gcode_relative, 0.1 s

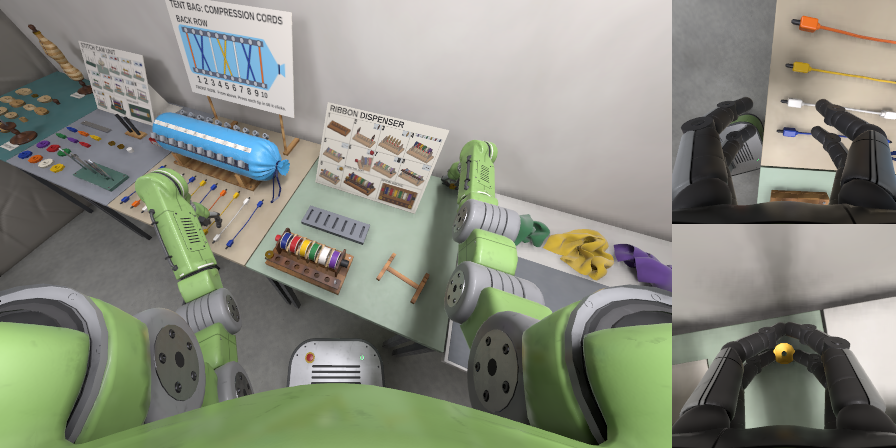R 733 -479 32, 40 -24 -89, -52 -85 0, 0, tips 18 -3 146, 18 7 146, -18 18 145, -18 -18 146. L 466 421 72, 10 13 -99, 96 -28 6, 69, tips 18 43 147, 18 -43 147, -18 -43 147, -18 43 147. Base. Head 0 57. Camera 105 -1 702, 54 0 -84, 0 -100 0

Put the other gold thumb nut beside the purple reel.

T1 G91 G1 X-9.9 Y3.9 Z4.2
T2 G91 G1 X0.0 Y0.0 Z0.0 A0.0 B0.0 C0.0 S69.7
